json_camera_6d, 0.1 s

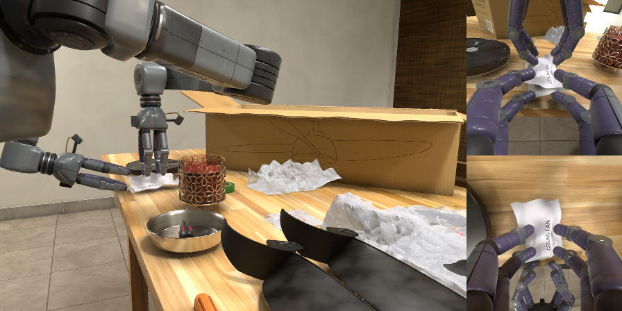R -230 39 1112, 3 100 6, 37 4 -93, 31, tips 22 -25 176, 22 25 176, -22 25 176, -22 -25 176. L -314 65 1085, 91 23 33, 33 7 -94, 30, tips 22 25 176, 22 -24 176, -22 -25 176, -22 24 176. Camera 296, 0 -98 -18
{"right": {"position": [-0.230, 0.039, 1.112], "rotation": [0.929, -0.053, 0.367, 0.370, 0.040, -0.928], "gripper": 0.031, "thumb": [0.022, -0.025, 0.176], "index": [0.022, 0.025, 0.176], "middle": [-0.022, 0.025, 0.176], "ring": [-0.022, -0.025, 0.176]}, "left": {"position": [-0.314, 0.065, 1.085], "rotation": [0.235, -0.972, 0.015, 0.328, 0.065, -0.942], "gripper": 0.030, "thumb": [0.022, 0.025, 0.176], "index": [0.022, -0.024, 0.176], "middle": [-0.022, -0.025, 0.176], "ring": [-0.022, 0.024, 0.176]}}

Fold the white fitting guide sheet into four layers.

{"right": {"position": [-0.236, 0.044, 1.108], "rotation": [0.905, -0.002, 0.426, 0.425, 0.072, -0.902], "gripper": 0.034, "thumb": [0.022, -0.026, 0.176], "index": [0.022, 0.027, 0.176], "middle": [-0.022, 0.027, 0.176], "ring": [-0.022, -0.026, 0.176]}, "left": {"position": [-0.315, 0.068, 1.086], "rotation": [0.236, -0.972, 0.020, 0.330, 0.060, -0.942], "gripper": 0.029, "thumb": [0.022, 0.024, 0.175], "index": [0.022, -0.024, 0.176], "middle": [-0.022, -0.028, 0.177], "ring": [-0.022, 0.024, 0.176]}}
